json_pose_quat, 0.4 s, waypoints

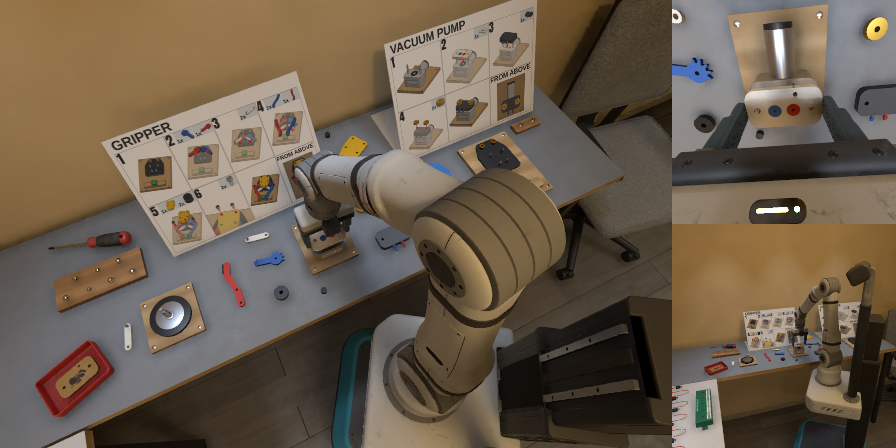R 295 -256 886, 0 0 -100, -84 -54 0, 81. Base. Camera 196 114 1651, 10 -46 -88, -99 -14 -3
{"arm": {"position": [0.295, -0.256, 0.886], "rotation": [0.000, 0.879, -0.477, 0.002], "gripper": 0.081}, "base": [0.000, 0.000, 0.000]}

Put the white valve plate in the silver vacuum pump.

{"arm": {"position": [0.295, -0.256, 0.877], "rotation": [0.000, 0.879, -0.476, 0.000], "gripper": 0.072}}
